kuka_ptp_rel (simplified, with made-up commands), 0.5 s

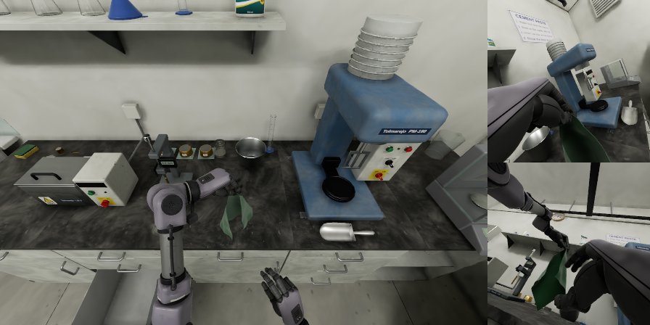R joints -22 3 98 146 -48 -131, 395 -70 920, 79 57 -22, 26 0 96, 55, tips 15 12 124, 24 81 125, 5 82 125, -11 40 66, -27 38 59. L joints 30 -11 106 46 -85 -24, 592 18 1126, 17 -59 -79, -58 59 -57, 0, tips 11 -47 124, 21 -50 125, 5 -55 127, -12 -43 55, -28 -40 51. Torso joints 510. Base. Head 0 46. Camera 241 0 1625, 70 0 -72, 0 -100 0

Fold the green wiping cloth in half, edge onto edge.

R: PTP_REL {A1 4.75, A2 0.77, A3 -0.21, A4 -5.55, A5 1.51, A6 9.19}
R: GRIP(60.0)
R: SET_thumb({thumb_x -0.1, thumb_y -2.3, thumb_z 0.0})
R: SET_index({index_x -0.4, index_y 2.4, index_z 0.0})
R: SET_middle({middle_x 0.0, middle_y 2.0, middle_z 0.0})
L: PTP_REL {A1 0.87, A2 -1.07, A3 -0.66, A4 -5.48, A5 1.24, A6 1.69}
